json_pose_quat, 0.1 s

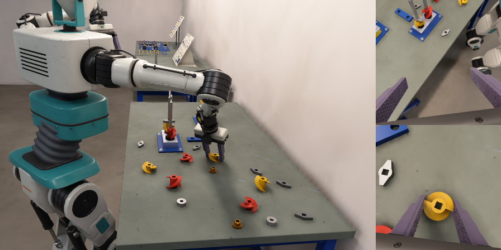R 484 -355 18, 42 6 -91, 15 -99 0, 55. L 421 250 349, 0 -42 -91, -100 0 0, 128. Base. Camera -541 -990 629, 74 57 -37, 62 -78 5
{"right": {"position": [0.484, -0.355, 0.018], "rotation": [0.015, -0.973, -0.071, -0.217], "gripper": 0.055}, "left": {"position": [0.421, 0.250, 0.349], "rotation": [0.154, 0.691, -0.689, 0.154], "gripper": 0.128}, "base": [0.000, 0.000, 0.000]}

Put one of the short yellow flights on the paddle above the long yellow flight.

{"right": {"gripper": 0.043}}
